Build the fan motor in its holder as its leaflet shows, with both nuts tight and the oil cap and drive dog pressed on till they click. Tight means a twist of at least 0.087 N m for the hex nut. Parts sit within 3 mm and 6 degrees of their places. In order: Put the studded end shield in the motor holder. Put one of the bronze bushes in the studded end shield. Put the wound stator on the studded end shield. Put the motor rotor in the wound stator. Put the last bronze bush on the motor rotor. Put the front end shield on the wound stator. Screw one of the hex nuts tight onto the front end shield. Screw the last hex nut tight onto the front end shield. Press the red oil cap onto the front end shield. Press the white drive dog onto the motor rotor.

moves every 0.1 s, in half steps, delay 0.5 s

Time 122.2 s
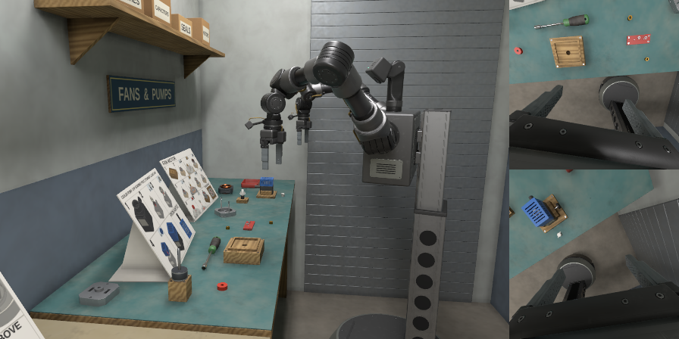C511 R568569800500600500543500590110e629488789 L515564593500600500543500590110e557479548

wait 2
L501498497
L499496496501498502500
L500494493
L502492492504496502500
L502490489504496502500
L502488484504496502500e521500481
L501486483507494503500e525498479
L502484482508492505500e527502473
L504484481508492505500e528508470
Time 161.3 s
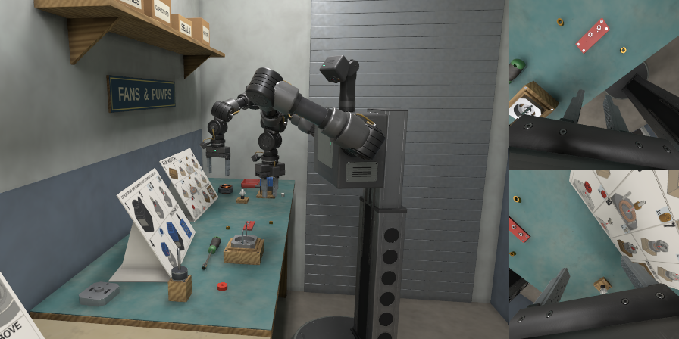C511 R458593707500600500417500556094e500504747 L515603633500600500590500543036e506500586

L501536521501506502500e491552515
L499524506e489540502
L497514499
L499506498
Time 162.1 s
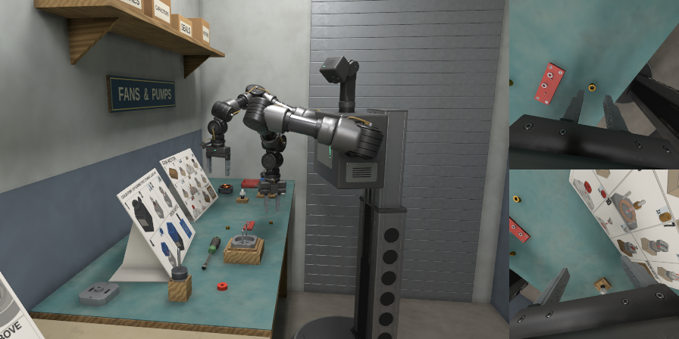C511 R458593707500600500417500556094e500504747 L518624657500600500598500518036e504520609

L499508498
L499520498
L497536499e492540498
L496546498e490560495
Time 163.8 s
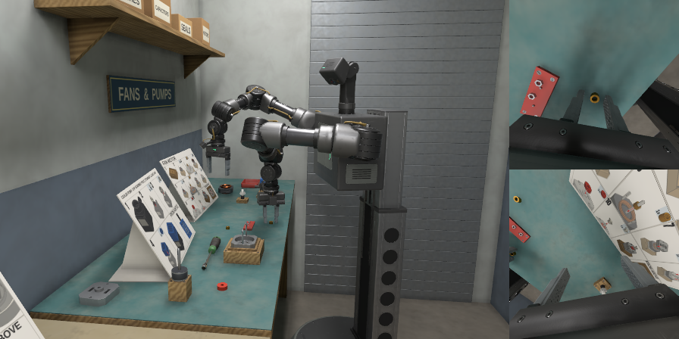C511 R458593707500600500417500556094e501505747 L517636657500600500599500517036e501536607

hold
hold
L502492499
L502480499
L500460500
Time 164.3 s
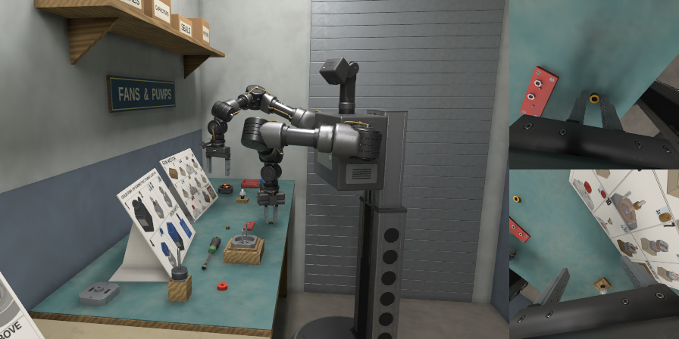C511 R458593707500600500417500556094e501505747 L517636657500600500599500517015e501536607

L500440500
L500436500
L502448499
L500470500
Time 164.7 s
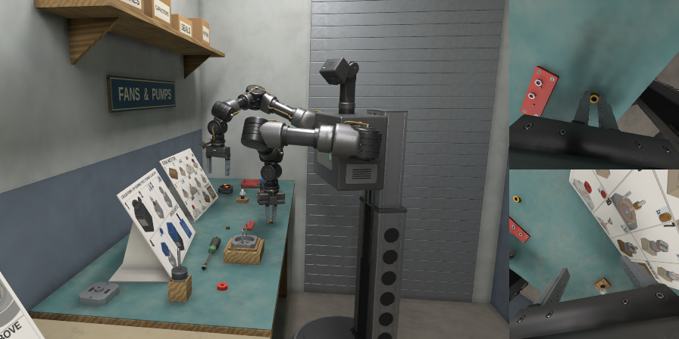C511 R458593707500600500417500556094e501505747 L517634657500600500599500517015e501534607

L500488500
hold
hold
L496490486
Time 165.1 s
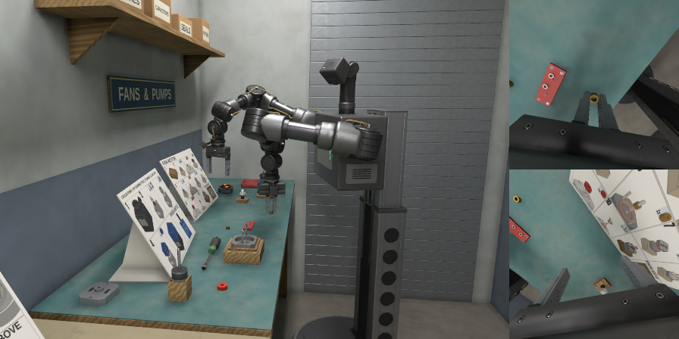C511 R458593707500600500417500556094e501505747 L517622657500600500599500517015e502526605

L492480469
L484462446
L478450426e496450421
L473436408
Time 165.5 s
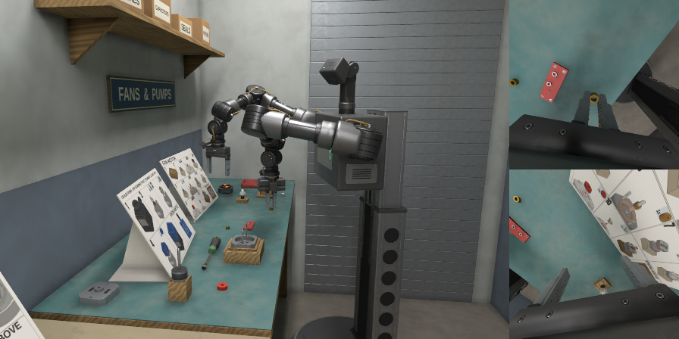C511 R458593707500600500417500556094e501505747 L517621657500600500599500517015e502525605

L470432400499502498500
L467434395
L465440391
L466456389500502500500
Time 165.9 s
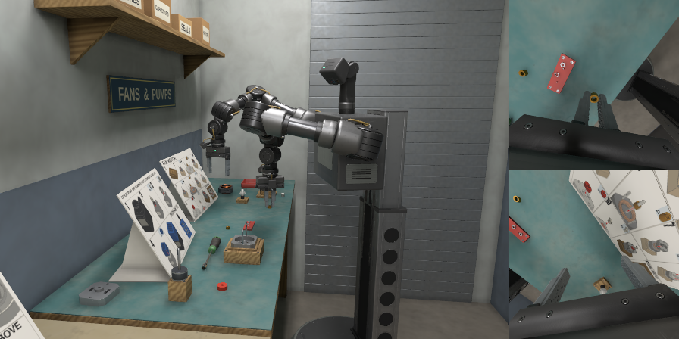C511 R458593707500600500417500556094e501505747 L514612644500600500599500517015e501518593

L464470383e534476380
L462486376
L463496374
L462502372497502499500
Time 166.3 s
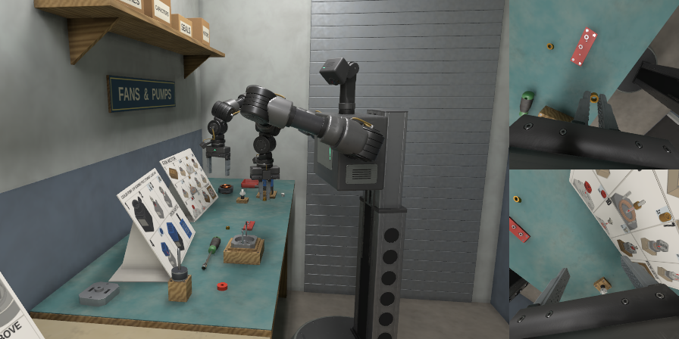C511 R458593707500600500417500556094e501505747 L507599623500600500599500516015e504508569

L462506376
L464522387498502501500e541520416
L470538403e531528434
L478556426e517540453
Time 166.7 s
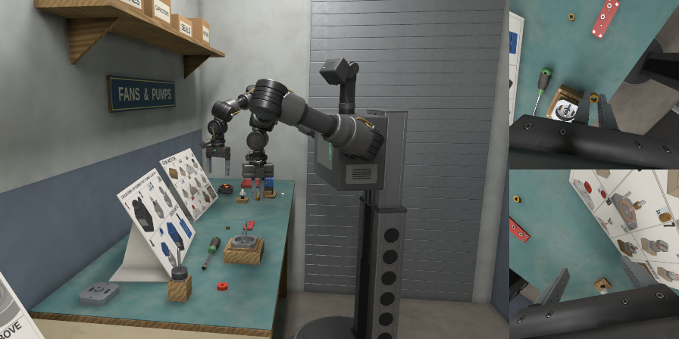C511 R458593707500600500417500556094e501505747 L501596600500600501599500515015e512506543

L484568450e503548472
L492572477e492548488
R500500500 L496562493e489542498
L500548500e488532500
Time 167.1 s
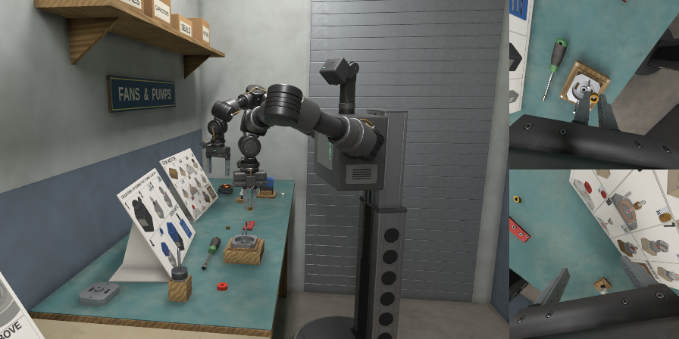C511 R458593707500600500417500556094e501505747 L493602574500600500599500514015e520510525

L501534502e491524501
L501524502e494514502
L500516500
hold
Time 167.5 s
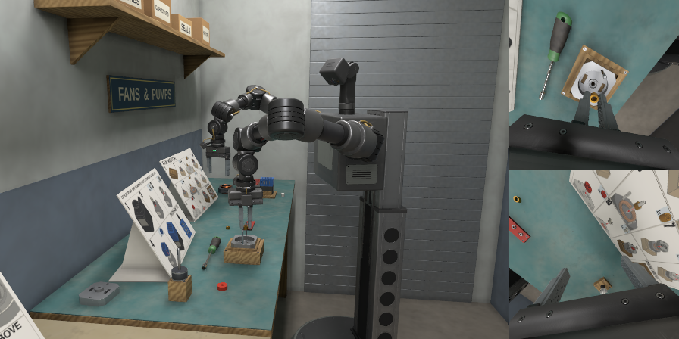C511 R458593707500600500417500556094e501505747 L492615569500600500599500514015e520520522

hold
hold
hold
hold
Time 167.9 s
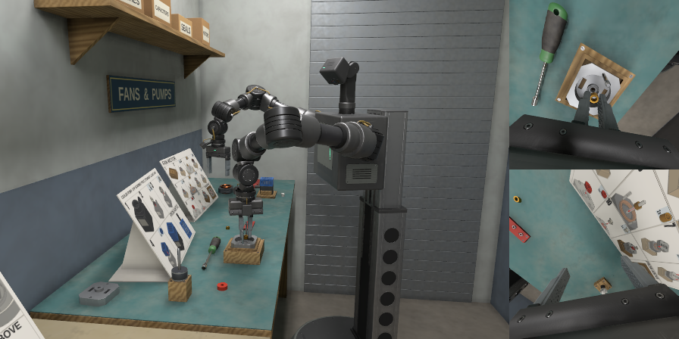C511 R458593707500600500417500556094e501505747 L492620569500600500599500514015e518524522

L499504503
L498506504
L498506504
L498506504
L498506504
L498506501
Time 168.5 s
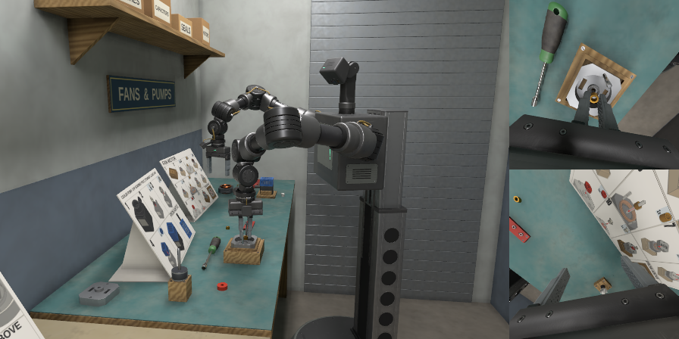C511 R458593707500600500417500556094e501505747 L492621570500600500599500514015e518524522

L500506500
L500506500
L500506500
L500506500
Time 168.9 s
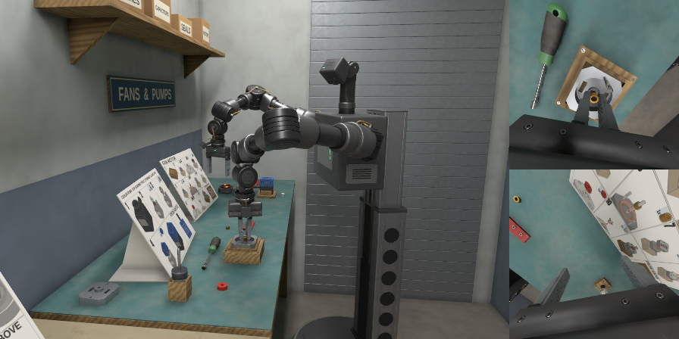C511 R458593707500600500417500556094e501505747 L491622570500600500599500514015e517525523

hold
hold
hold
L500500500500500500514
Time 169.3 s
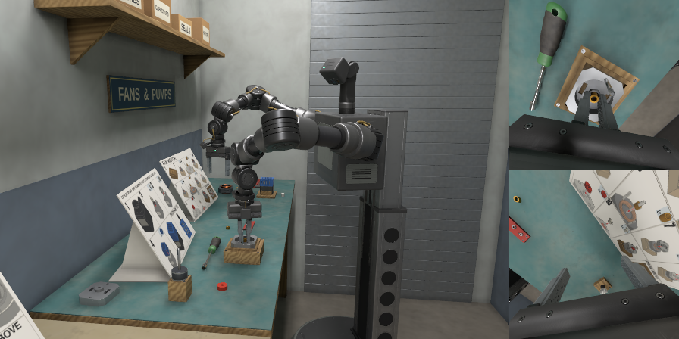C511 R458593707500600500417500556094e501505747 L491623570500600500599500514015e517526523

L500500500500500500512
hold
hold
hold
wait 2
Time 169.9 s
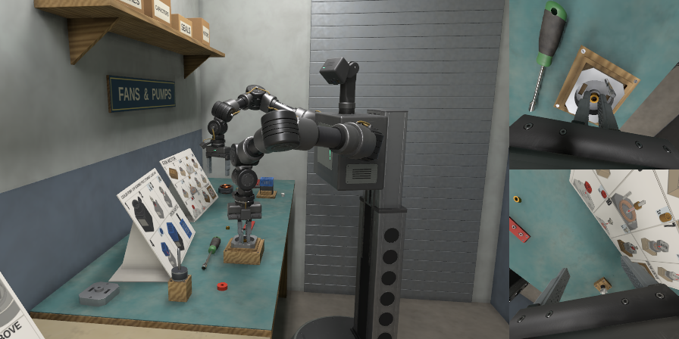C511 R458593707500600500417500556094e501505747 L491624570500600500599500514016e517526523

hold
R501500516500496500504 L501488502
R502500537500494500500 L503472501
R503500567500488500500 L502448499
R506500594500484500500 L501428497
R507498617500480500500 L510416489500498500500
R510500629500478500500e549502568 L521414477500496500500e543442474
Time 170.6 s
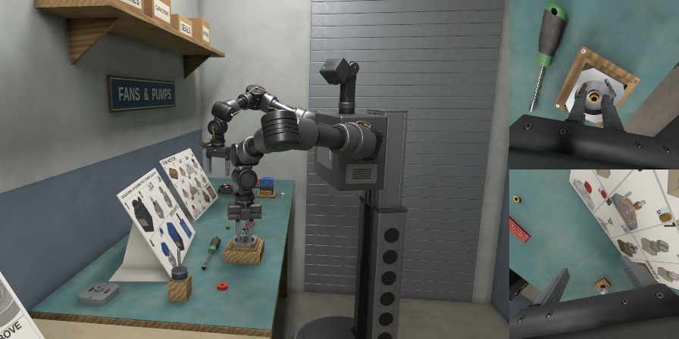C511 R458593707500600500417500555094e501505748 L491624570500600500599500514027e517526523

R510500632500476500500e549500561 L535416455502490499500e560434463
R509500630500476500504e545504554 L548422438501486497500e576436452
R509506630503476501500 L559428426499484498500e590452441
R509516628503476501500e532530546 L564432422499484498500e600460442
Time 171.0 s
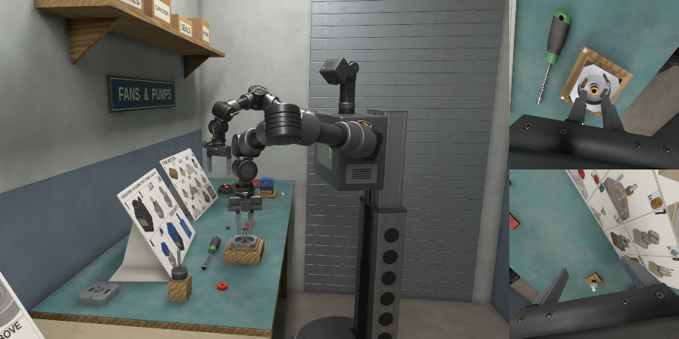C511 R458593722500600500412500547098e507506759 L491612570500600500599500514027e521517521

R507532624503478501500e525540541 L567434416500482500500e610464442
R506546618500478500500e514550536 L566442419500482500500e608478446
R503560615500478500500e506558527 L564458422499482498500e601490453
R505570609503480501500e501562521 L558474428499484498500e587504462
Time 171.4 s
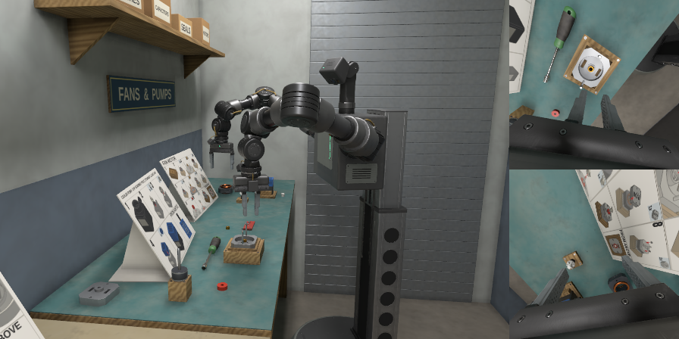C511 R460594753500600499404500529102e517507771 L501593558500600500597500523027e536505512

R502570592503482501500e497560514 L542488444499488498500e564514470
R502562573503486501500e493552507 L528496463
R499550546501492502500e493542504 L515502479499496498500
R499540524501496502500e495534503 L506502491499498498500
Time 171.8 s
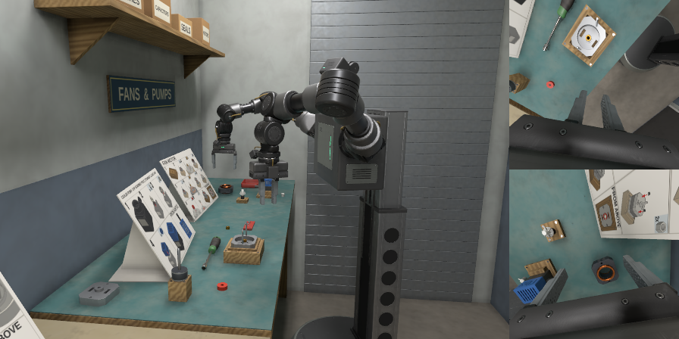C511 R461603778500600499401500513102e520517779 L515581542499600501594501535027e559500500

R501526509e499522503
R502518503
hold
R499500498
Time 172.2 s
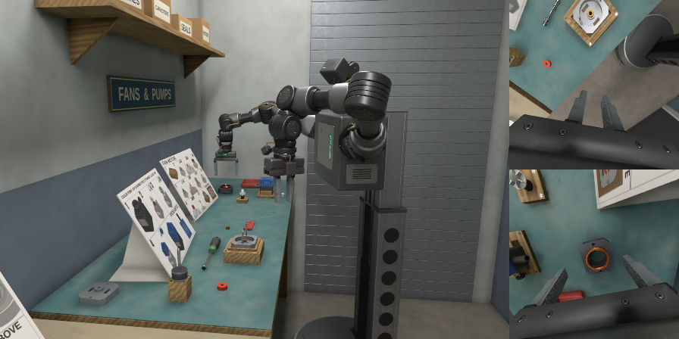C511 R461615794500600500400500503102e519528781 L522580533499600501592500540027e569503495

hold
hold
hold
hold
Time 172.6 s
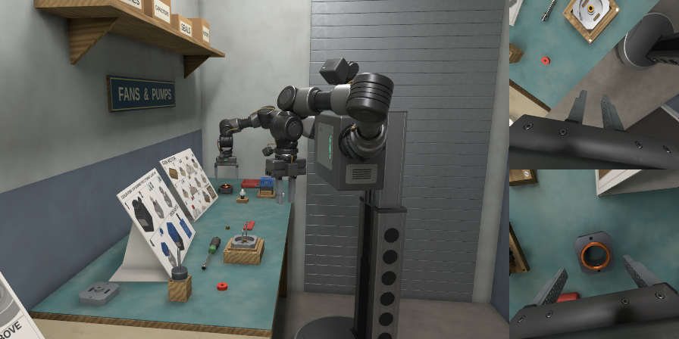C511 R462619795500600500400500502102e519531781 L522580533500600500591500540027e569504496

hold
R501500497
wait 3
R499506498e492496495 Le496490498
R498516497
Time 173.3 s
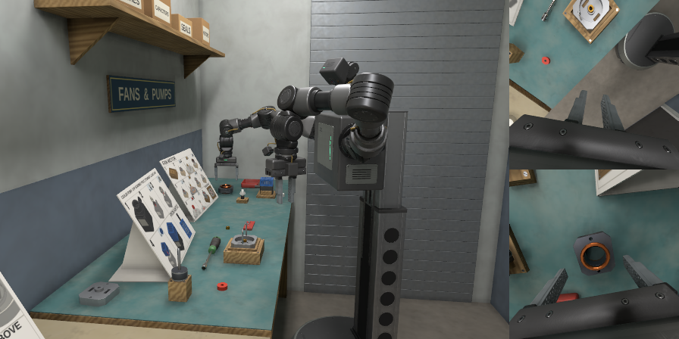C511 R461619795500600500400500502102e519531781 L522580533500600500591500540027e569503496

R494530494
R497542495e490534492
R496544498499498498500e488536493 Le500502500
R500546500
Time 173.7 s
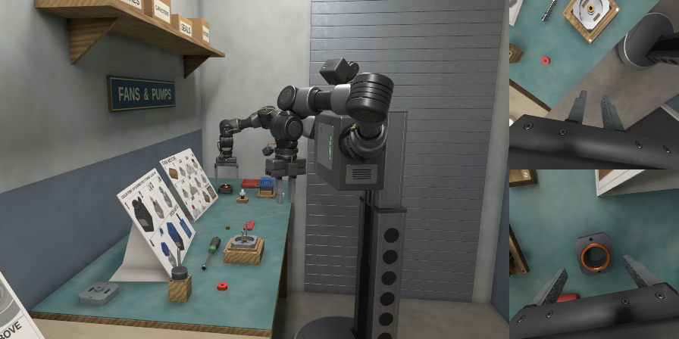C511 R461620795500600500400500502102e518531781 L522580533500600500591500540027e569503495

R500536500500500500500
R497520499
R500514500
R500508500
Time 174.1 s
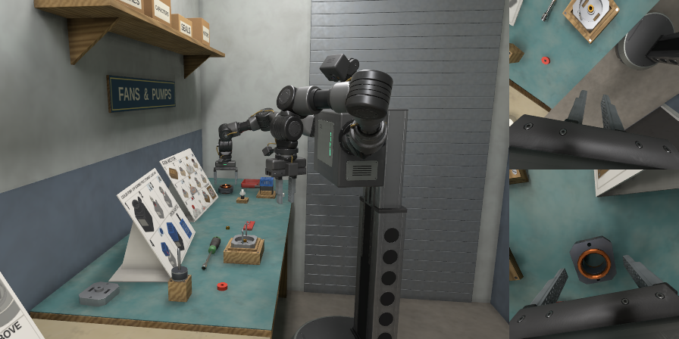C511 R461629794501600500400501502102e516536780 L522580533500600500591500540027e568501495

R500502500
hold
hold
R500500500
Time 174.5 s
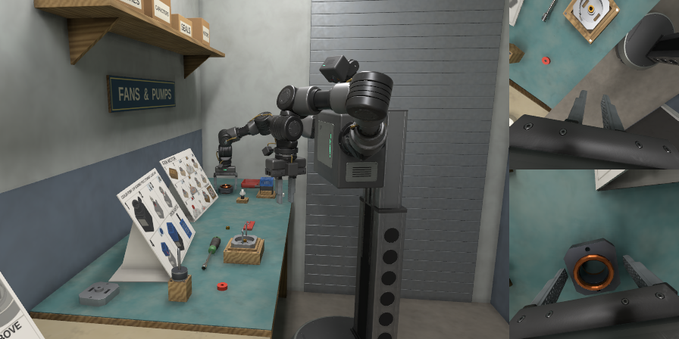C511 R460633794500600500400500502102e515539779 L522580533500600500591500540027e569502495

hold
R500500500500500500460
R500500500500500500460
R500500500500500500460
R500500500500500500460
R500498500500500500460
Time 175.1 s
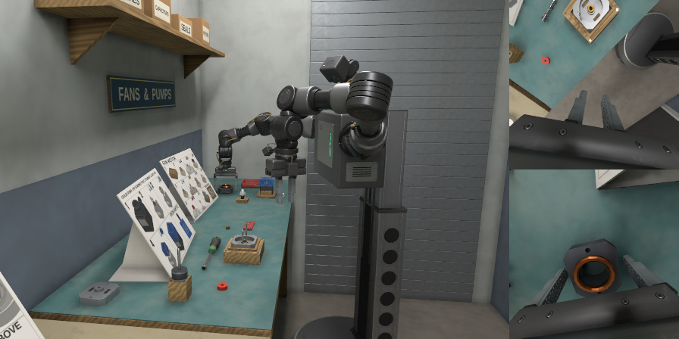C511 R460634794500600500400500502102e515540779 L522580533500600500591500540027e569502495

R500498500500500500490
R500498500500500500490
R500498500500500500490
hold
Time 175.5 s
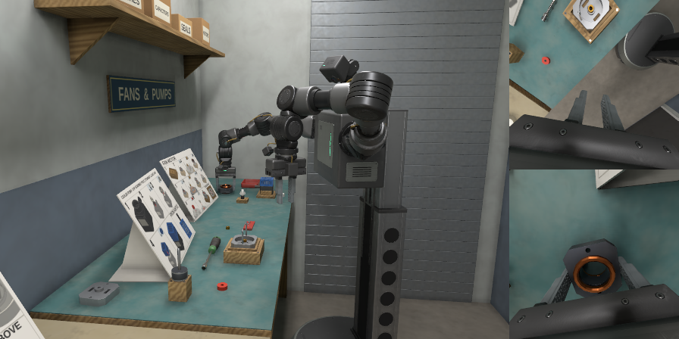C511 R460634794500600500400500502080e515540779 L522580533500600500591500540027e569502495

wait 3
R500486500
R499472498
R500444493
R506422484 L502500496
R513406465501502502500
R520406446500504500500
R525410424500506500500e534454519
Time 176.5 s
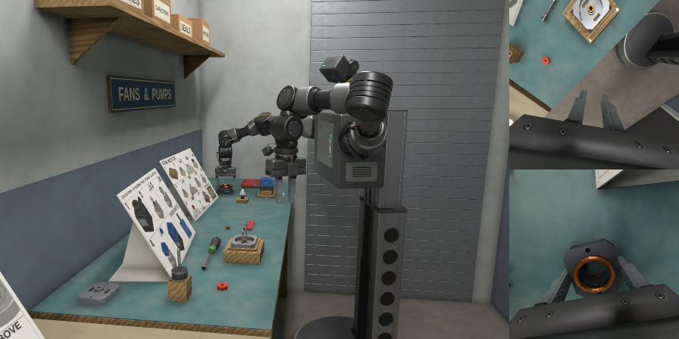C511 R460633794500600500400500502080e515539779 L522580533500600500591500540027e569503495

R531420408500506500500e529450512
R534428399500506500500e523450506
R538440394499508498500e514452500
R541458387499508498500e504464495
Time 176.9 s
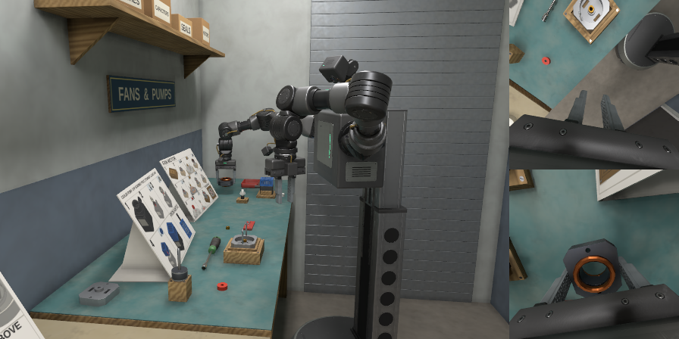C511 R462616788500600500400500503080e521530783 L522580533500600500591500540027e569502495

R540474386499508498500e494466487
R539484391499508498500e488470482
R535490403500506500500e482478480
R530494425500504500500e485488484
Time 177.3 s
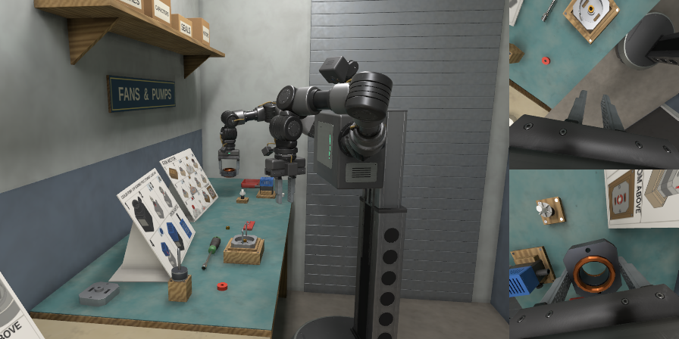C511 R468604771500600501400500508080e526520785 L521579533500600500591500541027e569502495

R519494449e487492487
R510494475497502499500e493494493
Re498496497
R502494499
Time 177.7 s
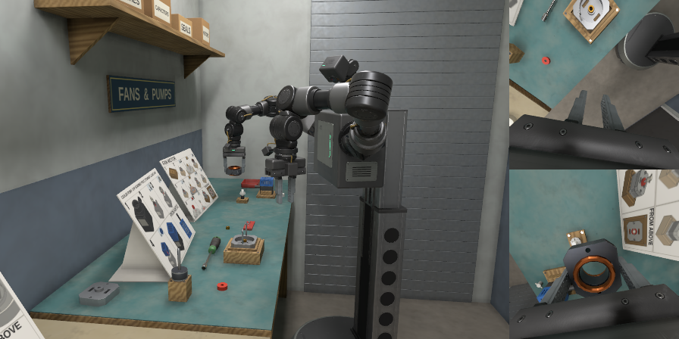C511 R476600749500600500401500514080e524515782 L522580533500600500591500540027e569503495

hold
hold
hold
hold
